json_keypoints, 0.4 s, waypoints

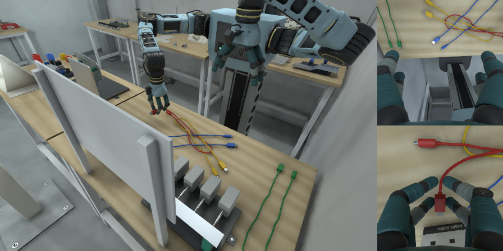R 492 -114 873, 0 0 -100, 14 99 0, 6, tips 19 -10 130, 19 12 131, -19 15 132, -19 -16 132. L 452 209 1133, 0 0 -100, 0 -100 0, 112, tips 19 66 131, 19 -66 131, -19 -66 131, -19 66 131. Base. Camera 942 444 1360, -59 -50 -64, -66 75 2
{"right": {"points": [492.7, -114.2, 993.3, 490.6, -127.0, 873.3, 494.3, -101.6, 873.2], "thumb": [18.7, -10.2, 130.3], "index": [18.6, 11.7, 130.8], "middle": [-18.6, 15.4, 131.7], "ring": [-18.6, -15.7, 132.0]}, "left": {"points": [451.8, 208.5, 1253.4, 451.6, 142.7, 1133.4, 451.6, 274.4, 1133.4], "thumb": [18.6, 66.1, 131.0], "index": [18.6, -66.1, 131.0], "middle": [-18.6, -66.1, 131.0], "ring": [-18.6, 66.2, 131.0]}, "base": [0.0, 0.0, 0.000]}

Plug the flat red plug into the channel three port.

{"right": {"points": [504.8, -116.2, 991.3, 505.9, -131.4, 871.3, 504.3, -101.6, 871.2], "thumb": [18.7, -12.4, 131.1], "index": [18.6, 12.6, 131.7], "middle": [-18.6, 10.6, 130.1], "ring": [-18.6, -10.7, 130.2]}, "left": {"points": [451.9, 208.3, 1253.5, 451.6, 142.4, 1133.5, 451.6, 274.1, 1133.5]}}
